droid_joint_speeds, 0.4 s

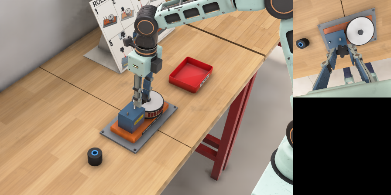R joints 21 29 38 95 -20 63 -157, 527 67 1018, 0 0 -100, 0 -100 0, 35. Torso joints 352. Base. Camera 27 882 1890, 38 -64 -67, -83 -56 7

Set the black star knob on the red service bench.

[0.16, -0.29, 0.07, 0.60, 0.12, -0.33, 0.01, 1.00, 0.000, 0.000, 0.000, 0.000]
